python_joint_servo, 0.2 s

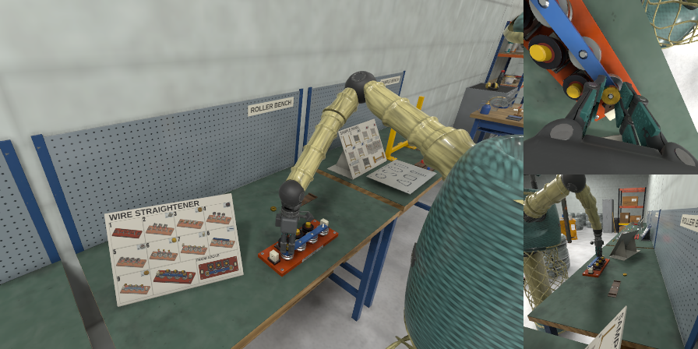R joints 115 38 40 125 -92 -52 -119, 571 -166 85, 0 -1 -100, -31 95 0, 27. Torso joints 775. Base. Camera 290 603 808, 41 -79 -46, -88 -47 2
arm.servo_j([2.005, 0.672, 0.701, 2.188, -1.614, -0.910, -2.078])
arm.gripper.move(0.027)
torso.move(0.775)
base.move(0.000, 0.000, 0.000)

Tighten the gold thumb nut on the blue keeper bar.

arm.servo_j([2.001, 0.679, 0.709, 2.189, -1.613, -0.918, -1.645])
arm.gripper.move(0.017)
torso.move(0.774)
